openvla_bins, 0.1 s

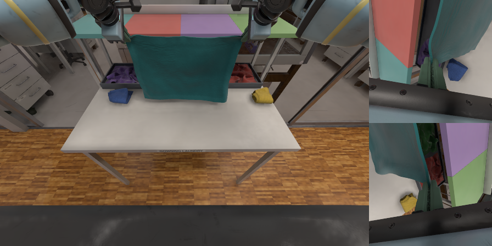R 226 -321 493, 0 -11 99, 0 -99 -11, 2. L -215 -320 493, 0 -11 99, -1 99 11, 3. Base. Head 0 52. Camera 1335, 0 -62 -78

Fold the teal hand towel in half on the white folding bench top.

128 128 128 128 128 128 2 128 128 128 128 128 128 1 128 128 128 128 128
